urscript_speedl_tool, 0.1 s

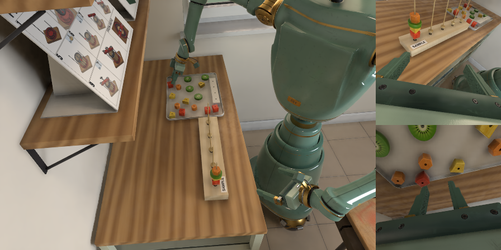R -135 875 1188, -41 91 -4, 5 -3 -100, 40. L 232 816 503, -61 45 65, 73 0 68, 110. Camera 1719, -5 72 69, 100 6 0

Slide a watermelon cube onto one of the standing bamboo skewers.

speedl(in_tool([-0.023, -0.091, 0.047, -0.18, -0.14, -0.62]), a=5) # right
rq_move(162) # right
speedl(in_tool([0.000, 0.000, 0.000, 0.00, 0.00, 0.00]), a=5) # left
rq_move(0) # left
